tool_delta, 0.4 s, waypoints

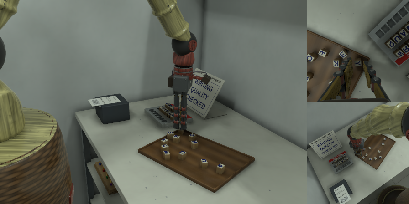R 97 475 1008, -1 100 0, 30 1 95, 28. Base. Camera 531, 0 37 93, 100 0 0

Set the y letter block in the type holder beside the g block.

R499501516 B500500500
